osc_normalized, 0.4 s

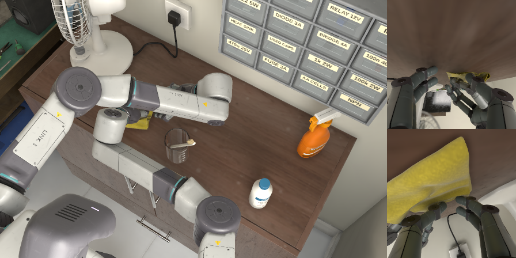R 625 308 821, 70 25 -67, -8 96 28, 16, tips 0 -17 146, 12 16 147, -12 16 147. L 656 231 824, -20 69 -69, -96 -28 0, 51, tips 0 35 146, 12 -33 147, -12 -34 147. Camera 118 -215 1950, 41 25 -88, 53 -85 1

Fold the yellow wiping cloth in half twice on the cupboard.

[0.000, 0.002, -0.001, 0.000, 0.000, 0.000, 0.71, 0.000, 0.000, 0.000, 0.000, 0.000, 0.000, 0.000, 0.000, 0.000, 0.023, 0.094, 0.039, -0.122, -0.201, 0.360, 0.19, 0.000, 0.000, 0.000, 0.000, 0.000, 0.000, 0.000, 0.000, 0.000]
